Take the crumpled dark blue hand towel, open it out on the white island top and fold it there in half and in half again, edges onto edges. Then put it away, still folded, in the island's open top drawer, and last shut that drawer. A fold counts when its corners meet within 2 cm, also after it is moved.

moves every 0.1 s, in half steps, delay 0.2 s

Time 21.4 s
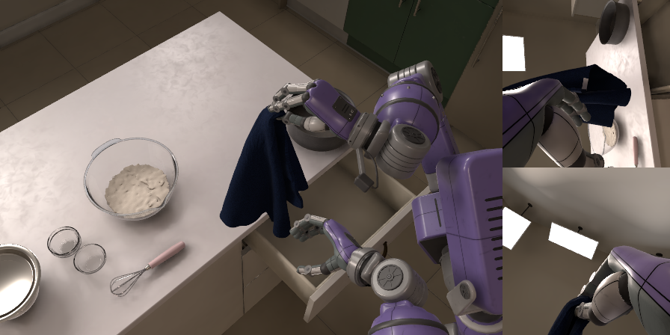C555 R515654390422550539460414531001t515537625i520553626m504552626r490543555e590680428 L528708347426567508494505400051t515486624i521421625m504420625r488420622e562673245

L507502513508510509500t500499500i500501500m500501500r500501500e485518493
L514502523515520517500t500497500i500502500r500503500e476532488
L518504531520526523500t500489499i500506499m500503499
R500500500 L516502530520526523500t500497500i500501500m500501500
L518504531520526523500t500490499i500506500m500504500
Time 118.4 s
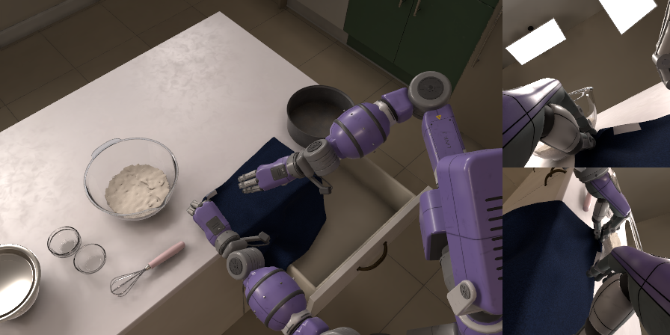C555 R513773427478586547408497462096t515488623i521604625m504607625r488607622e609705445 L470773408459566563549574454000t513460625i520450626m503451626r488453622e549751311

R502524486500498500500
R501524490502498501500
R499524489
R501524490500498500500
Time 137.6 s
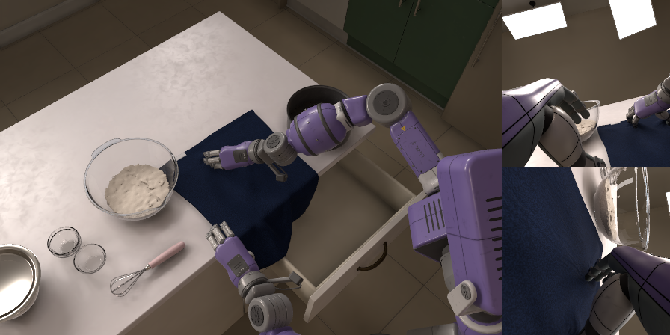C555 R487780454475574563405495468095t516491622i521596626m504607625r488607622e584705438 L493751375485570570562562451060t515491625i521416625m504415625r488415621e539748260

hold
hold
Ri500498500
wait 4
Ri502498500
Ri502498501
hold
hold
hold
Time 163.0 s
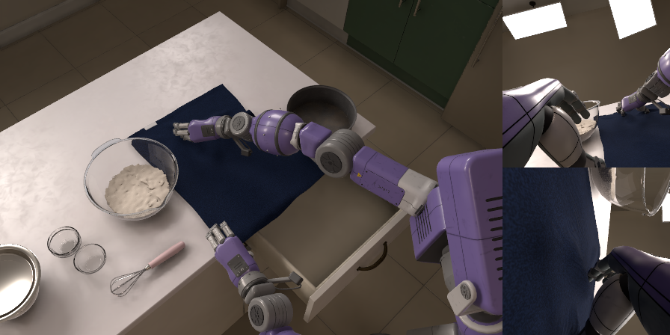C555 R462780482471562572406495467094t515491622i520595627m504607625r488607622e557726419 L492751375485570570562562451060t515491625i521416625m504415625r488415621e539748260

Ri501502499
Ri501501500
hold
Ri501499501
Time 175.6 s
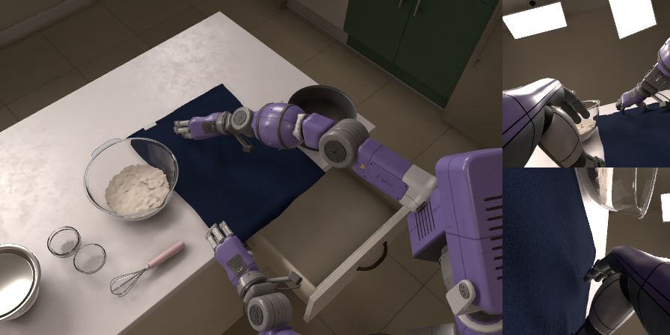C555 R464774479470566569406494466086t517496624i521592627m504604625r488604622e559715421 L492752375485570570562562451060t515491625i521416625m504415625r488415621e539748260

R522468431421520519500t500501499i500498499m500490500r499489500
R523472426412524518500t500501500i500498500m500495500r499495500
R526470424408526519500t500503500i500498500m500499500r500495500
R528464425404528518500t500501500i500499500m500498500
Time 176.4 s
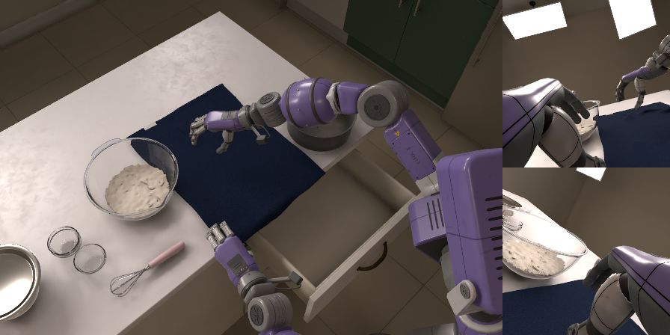C555 R474758449458590486411462523059t515510624i521584625m504585625r488585621e578691428 L492752375485570570562562451060t515491625i521416625m504415625r488415621e539748260

R534440458396528509500
R534438471395528509500
R538436480391528507500
R540438492391528506500
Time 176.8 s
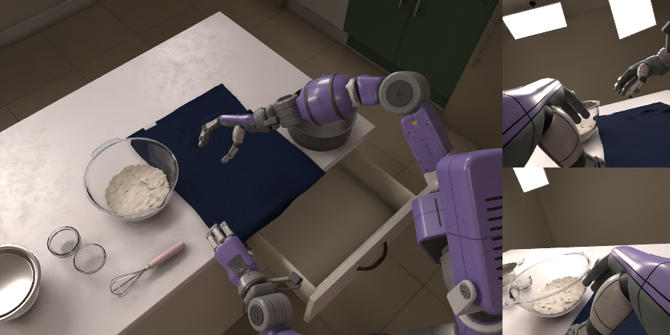C555 R480745436443557440422487561059t515510624i521584625m504584625r488585621e589688433 L492752375485570570562562451060t515491625i521416625m504415625r488415621e539748260

R541442503391528506500
R544448512391526506500e570520524
R548454521389526505500e568518517
R550462528389524505500e565514512
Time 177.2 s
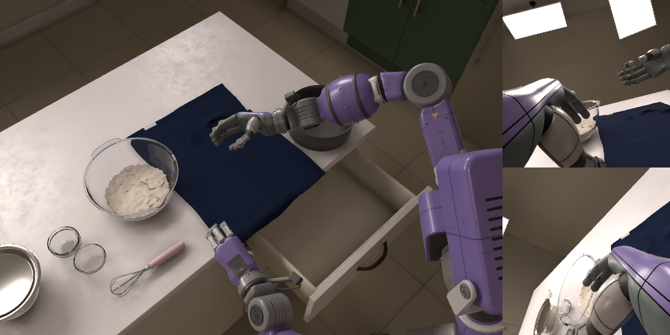C555 R488730433427500431436536568059t515510624i521584625m504584625r488585621e604690439 L492752375485570570562562451060t515491625i521416625m504415625r488415621e539748260

R550472533391524506500e561510507
R553482538389524505500e558504502
R558492541389522505500e558500497
R561504540389522505500
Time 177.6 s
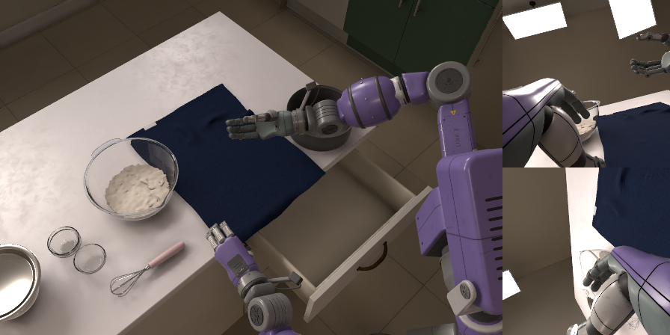C555 R498720440418454465443576532059t515510624i521584625m504584625r488585621e618693441 L492751375485570570562562451060t515491625i521416625m504415625r488415621e539748260

R561514538389522507500
R561522534391520507500
R562528530391520507500
R562536522391520507500
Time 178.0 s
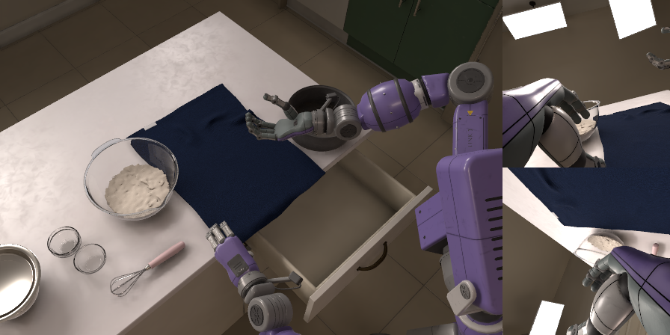C555 R510720450419445522441578478059t515510624i521584625m504584625r488585621e629693441 L492751375485570570562562451060t515491625i521416625m504415625r488415621e539748260

R560540515394520511500
R559544506393518512500
R556544501396518511500 L502504501
R555550492401518509500e547510483 L508516502499502504500
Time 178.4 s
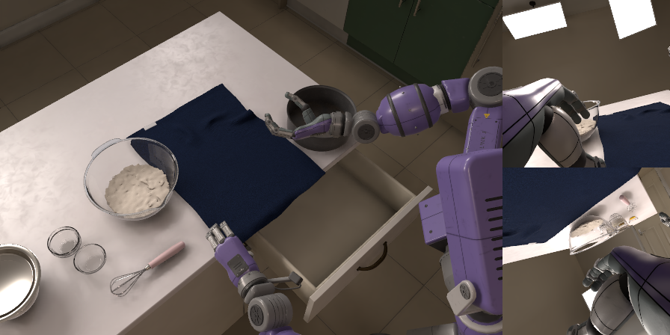C555 R523728457428477566431539439059t515510624i521584625m504584625r488585621e641696439 L492752375485570570562562451060t515491625i521416625m504415625r488415621e539748260

R556556488404520505500 L512530502497506510500
R554558481405520503500 L516538501496508511500
R551556478409520503500 L516538501496508511500
R550554476411522503500 L516540503497508510500
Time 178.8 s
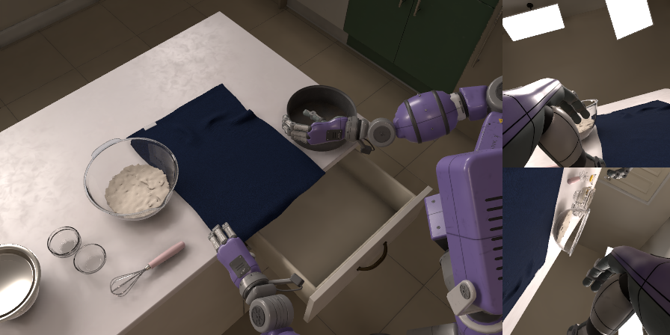C555 R536741456438525575421487440059t515510624i521584625m504584625r488585621e652699435 L494755375484570569559563449060t515491625i521416625m504415625r488415621e540750260

R546550473413522504500 L513538504497506510500
R543544470415522505500 L511538504497506510500
R539540468419524504500 L509534505497506510500
R535536469421524504500 L506532506497506510500
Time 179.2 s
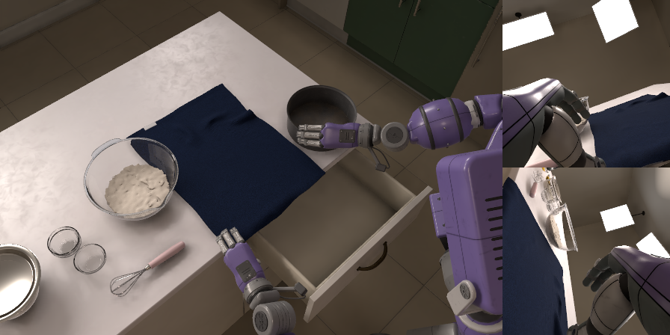C555 R546753450447566553415454472059t515510624i521584625m504584625r488585621e661702431 L497763376483571569551566445060t515491625i521416625m504415625r488415621e541754259

R530534472427524506500 L503530509498504508500
R524540478453518508500 L501528511498504506500
R519546487484510510500 L501526511500504506500
R515550492499508510500 L501526511500504506500
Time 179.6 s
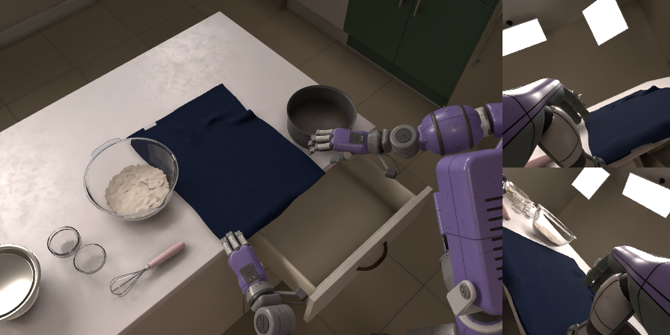C555 R554762442450585518417447516059t515510624i521584625m504584625r488585621e667706428 L498769377480571568545568442060t515491625i521416625m504415625r488415621e543757260

R515550492501508511500 L499526510500504506500
R513550492503508511500 L498526512500504506500
R513548492503506509500e521580473 L496524511498502506500
R508532494501504504500e511542485 L499516508499502504500
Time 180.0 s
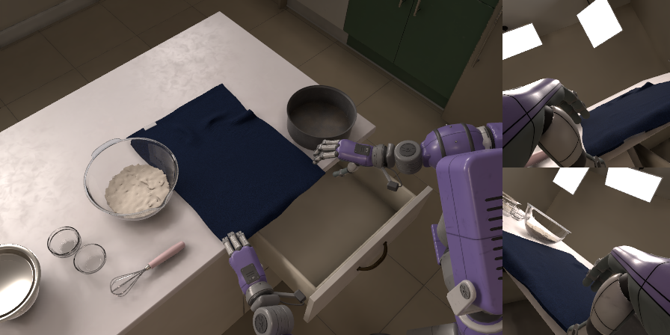C555 R557772440444582516422442526059t515510624i521584625m504584625r488585621e674723425 L498775379479570568540570441060t515491625i521416625m504415625r488415621e543759262

hold
R500502500500500500500
hold
hold
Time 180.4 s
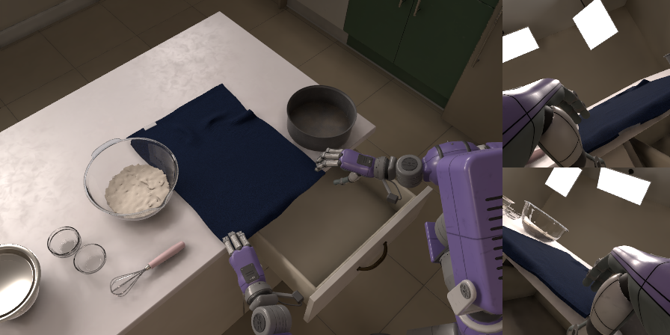C555 R559778439441579518426438527059t515510624i521584625m504584625r488585621e676733421 L498778381478570568537571440060t515491625i521416625m504415625r488415621e543760264

hold
hold
L499498497
hold
hold
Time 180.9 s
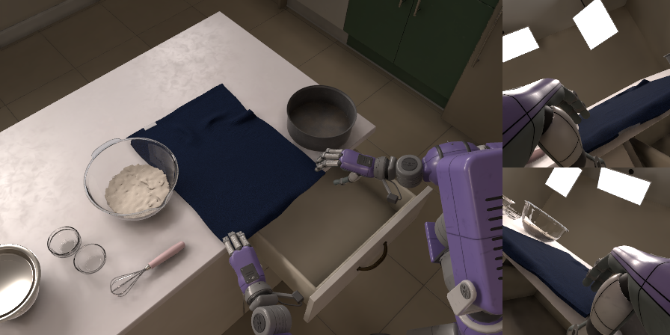C555 R559778439441579518426438527059t515510624i521584625m504584625r488585621e677734421 L498778381478570568537571440060t515491625i521416625m504415625r488415621e543760264

hold
R492508499t500505500i500495500m500495500r500495500 Lt500496500i500505500m500505500r500505500
R482516503
R470520507t500505500i500495500m500495500r500495500 L500500500t500495500i500505500r500505500
R465520512t499500500i500499500m500499500r500496500 Lt500496500i500504500m500505500r500504500
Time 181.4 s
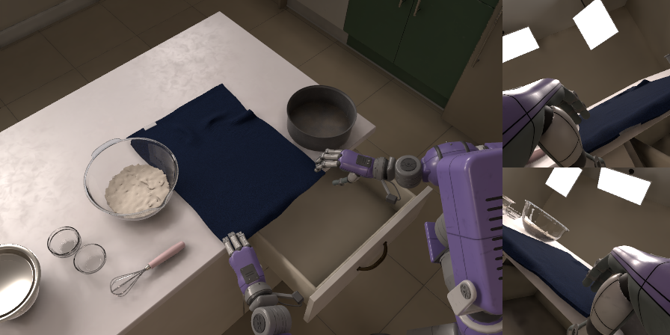C555 R558779439441579518426438527055t515512624i521582625m504582625r488583621e676734422 L498778381478570568537571440056t515489625i521418625m504417625r488417621e543760264

R465520516t500506500i500496500m500498500 Lt499500500i500501500m500500501
R472518514t500501500i500498500 Lt500494499i500504500m500502500
R482516511t500505500i500497500 Lt500499500i500501500m500501500
R491514508t501513498i500492499m500495499 Lt500494499i500503500m500503499
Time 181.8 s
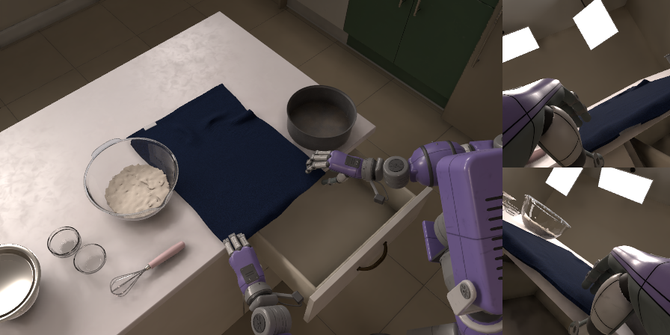C555 R551783441441579518426438527047t515516624i521577625m504579625r488578621e670738427 L498778381478570568537571440049t515485625i521422625m504421625r488422621e543760264

R497508503t499500500i501500500m500499500 Lt500501500i500499500m500501500
Rt500497500i500501500 L499502502
R506506495t499492501i500502500 L497514516
R509504490t500497500 L494526532t500501500
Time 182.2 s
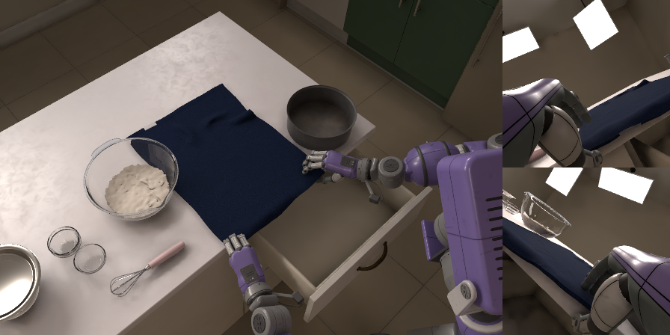C555 R549785442441578519426438527039t515522624i521576625m504577625r488578621e667741429 L498778381478570568537571440043t515482624i521424625m504423625r488422621e543760264

R512504489t500499500m499498500 L486528538
R512502489 L477522535
R507496492 L474514530
R503492497i500498500m500496500 L475508526
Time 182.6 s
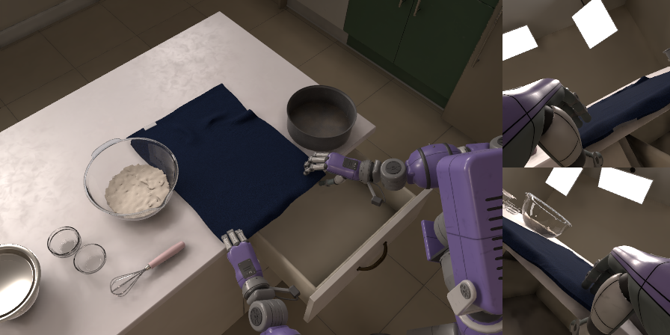C555 R551785441441578519426438527047t515517624i521578625m504579625r488578621e668741428 L496782386479570568537571440045t515483624i521423625m504423625r488422621e543761270

R494492505 L482500517
R489492513 L491494510
R488488513m500501500 L496488505
R490484512 L499482502
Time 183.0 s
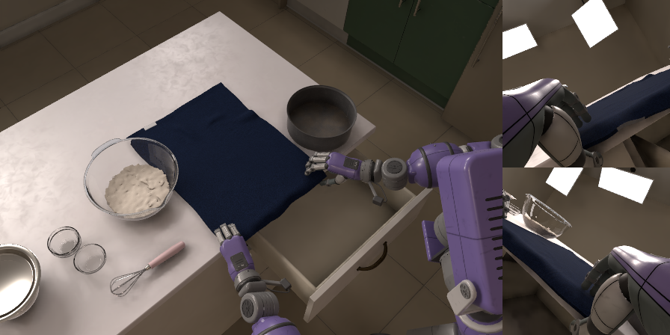C555 R550784441441579518426438527044t515517624i521576625m504575625r488578621e669740428 L491784391479570568537571440045t515483624i521423625m504423625r488422621e542758277

R496482505 L500480500
R499480502 L501480498
R500482500 L500480500
R500484500 L500482500
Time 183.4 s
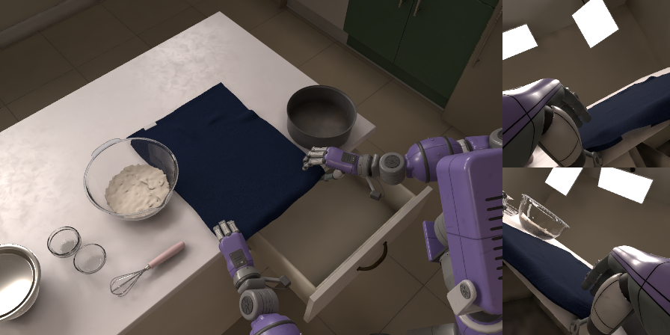C555 R549781443441579518426438527045t515517624i521576625m503577625r488578621e667737430 L491780391478570568537571440045t515483624i521423625m504423625r488422621e541756277

hold
L500496500
L500500500
hold
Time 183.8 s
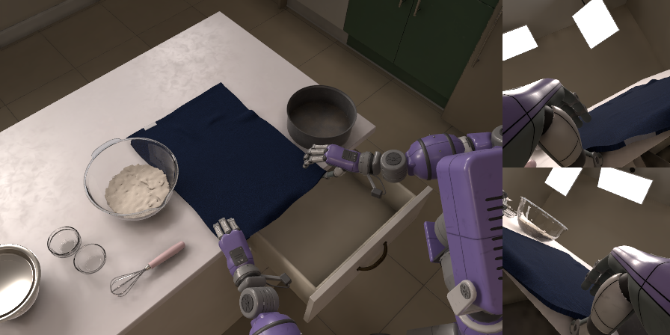C555 R549778443441579518426438527045t515517624i521576625m503577625r488578621e667734430 L491777391478570568537571440045t515483624i521423625m504423625r488422621e540754277

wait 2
Rt500505500i500495500m501495500r500495500 L501502498t500495500i500505500m500505500r500505500
R503502499 L501504496
R505504497m500495500r500495500 L503506497i500505500m500505500r500505500
R507506498t500504500i500495500m500495500r500495500 L503506497t500496500i500505500m500505500r500505500
R507506498t500504500m500495500r500495500 L504504495i500504500m500505500r500505500
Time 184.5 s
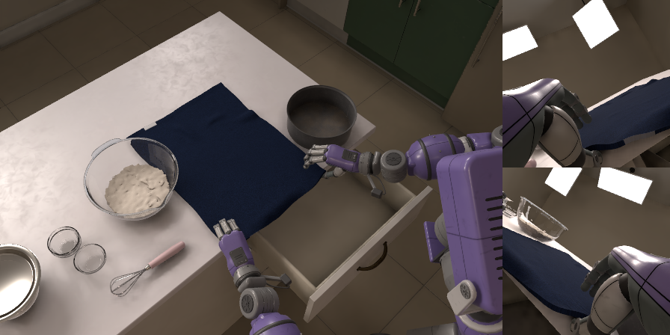C555 R549778443441579518426438527038t515520624i521573625m504573625r488574621e667734430 L491778391478570568537571440039t515480624i521427625m504426625r488426621e540754276

R504504499i500495500m500495500r500495500 L502504494t500497500i500504500m500505500r500505500
R505504497t500504500i500495500m500495500r500495500 L501504496t500497500i500504500m500505500r500505500
R505504497t500504500i500495500m500495500r500495500 L503504497t500496500i500504500m500505500r500505500
R505504497t500504500i500495500m500495500r500495500 L503504497t500496500i500505500m500505500r500505500
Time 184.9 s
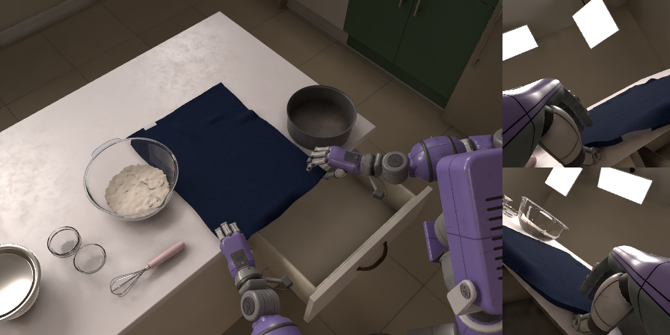C555 R550779442441579518426438527028t515524624i521568625m504567625r488569621e669735429 L492779390478570568537571440030t515477624i521432625m504432625r488432621e541756275

R504504499t500504500i500495500m500494500r500495500 L504506495t500496500i500505500m500505500r500505500
R504506499t500504500i500495500m500494500r500495500 L503506497t500496500i500505500m500505500r500505500
R506506500t500504500i500495500m500494500r500495500 L503506497t500496500i500505500m500505500r500505500
R507504498t500504500i500495500m500494500r500495500 L501504496t500496500i500505500m500505500r500505500
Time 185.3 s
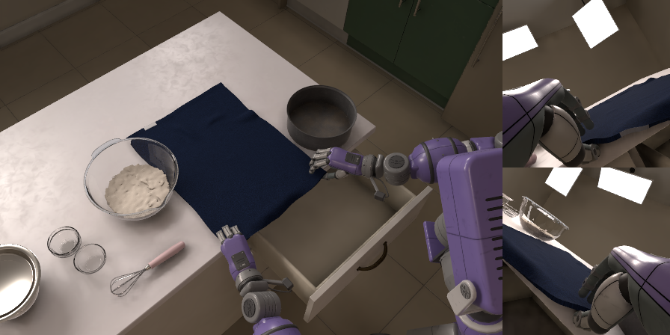C555 R551780442441579518426438527018t515528624i521562625m504561626r488563621e670736428 L492780389478570568537571440020t515472624i521437625m504438625r488438621e541757274

R505504497t500505500i500495500m500494500r500495500 L502504494t500496500i500505500m500505500r500505500
R505504497t500505500i500495500m500494500r500495500 L504506495t500496500i500505500m500505500r500505500
R505504497t500505500i500494500m500493499r500495500 L503506497t500496500i500505500m500505500r500505500
Rt500505500i500494500m500497499r500495500 Lt499495500i500505500m500506500r500505500
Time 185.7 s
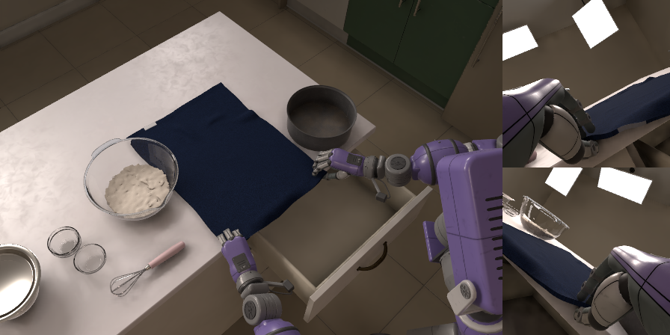C555 R553781441441579518426438527007t515533624i521556626m504554626r488557622e671737427 L493781389478570568537571440009t515468624i521443625m504444625r488444622e542758274

Rt500505500i500493499m500497498r500495500 L501504498t499495500i500506499m500507499r500506500
Rt500506500r500495500 Lt500495500i500506499m500503499r500506500
Rt500507499 Lt500493499
Rt500509498i499495498m500495498 Lt500494499
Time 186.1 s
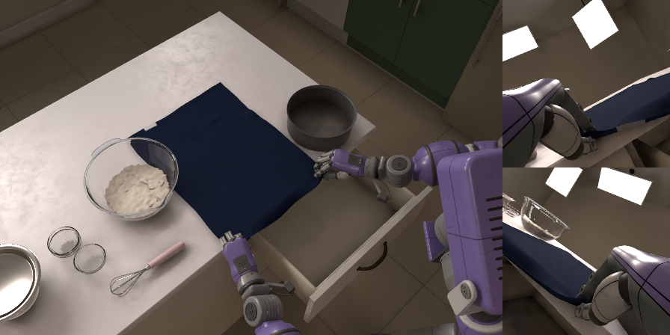C555 R553781441441578519426438527001t515537625i521552626m504554627r488551622e671737426 L493781388478569569537571440002t515464625i521448626m504447627r487449622e542758273

Rt501518494i498489496m501492497 Lt501488496i499507497m501507497r501504498
Rt502527488i498484493m501490495 Lt502478492i498513495m501510496r501506497
Rt503530486i498482492m501490495e504514493 Lt503471487i497517492m501513494
Rt504529487e505536483
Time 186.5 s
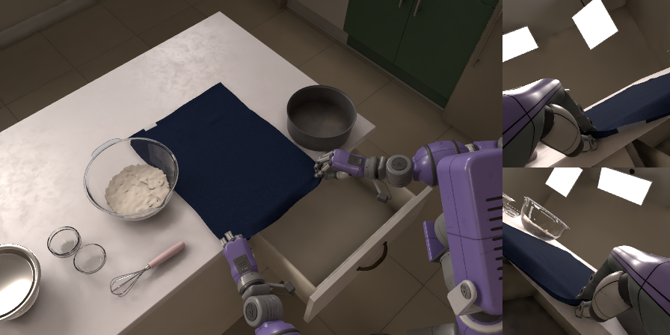C555 R553781441441578519426438527000t515538626i521551626m504552626r488548622e671737426 L493781388478569569536571440000t515463625i522448626m504447627r487450623e542758273

R501506503e512544476
Re508546475 L498508499i495516493r502505498
Re503542478
Re503544476
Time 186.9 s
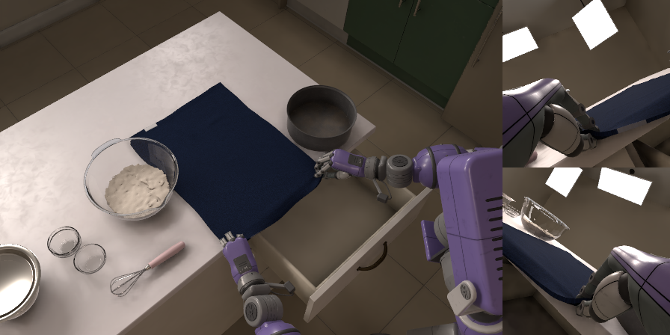C555 R553781441441578519426438527000t515540625i521551626m504552626r488548622e673743423 L494780388478569569536571440000t515461624i525450625m503449627r487452622e542758273

Re503542476 Li499518492
Re502542475
R499494502497500497500e498514493 L503496497499498497500
R499470502493498489500e496458526 L512474489497494495500
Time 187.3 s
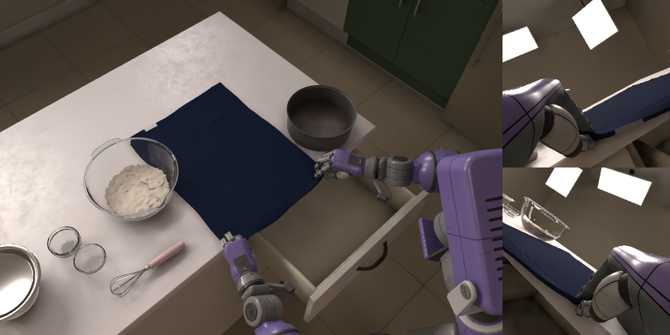C555 R553781441441578519426438527000t515540625i521551626m504552626r488548622e674751418 L493780388478569569536571440000t512461624i521449626m503448627r488452622e542758273

R497448501492496485500 L517450485498492493500i496516493
R498438499492494485500 L521436481501492492500
R497438501492496485500 L521436481501494492500
R497436501492496485500 L522438482498494493500
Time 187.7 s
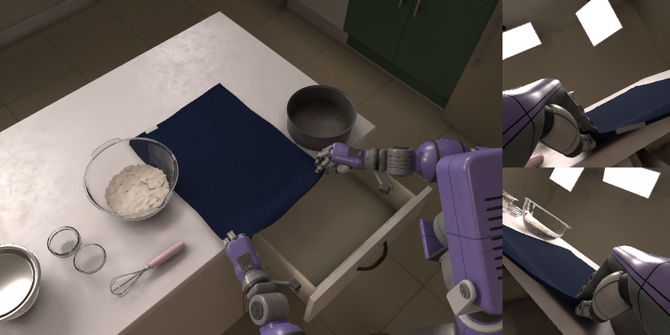C555 R553774441446583514422445528000t515539625i521551626m504551625r488547622e673745422 L496774386478571567541569441000t513461624i523450626m503448627r489456621e542759270

R497436503492496485500 L522438484498492493500e500496487
R499438504492496485500e482398511 L524438484500492494500e501500492
R499440504492496485500e482412503 L524440484502492494500e498496493
R500440506492496485500e484420497 L524438484501492496500e495488494
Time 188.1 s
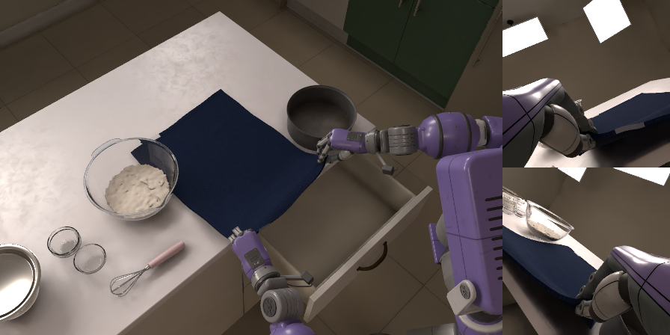C555 R553761441455589507415455528000t515539625i521551626m504550625r488547622e670723428 L500761382478572565548566443000t513461624i522450626m503448627r489456620e542757266

R500438506493496487500 L525438487501490496500e494484498
R501438509493496487500 L529438488501490496500e493482502
R504440508492496487500 L533442489501492496500e492482504
R504442508492496487500 L535444490501492496500
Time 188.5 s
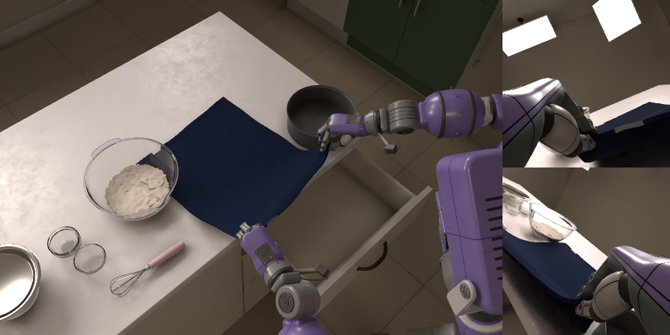C555 R553749442465594502410466527000t515539625i521551626m504550625r488547622e667706428 L505748379476572565554565447000t513461624i522450626m503448627r489456620e541756264

R506446508493496489500 L538448491501494496500
R507448511495498490500 L542448492503494497500
R509450511495498490500 L546450494503494497500
R509450511495498490500 L548450494503492497500
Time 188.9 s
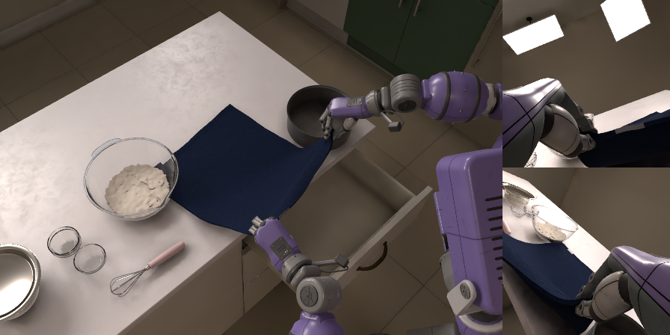C555 R555737444473596496407475526000t515539625i521551626m504550625r488547622e664703429 L513737377475572564558564450000t513461624i522450626m503448627r489456620e540752265

R508452513495496490500 L546452494503492497500e488470517
R508452513495496490500 L548452494503494497500e485448508
R507460511494498492500 L540460494503494499500e485440500
R505478506 L520480496
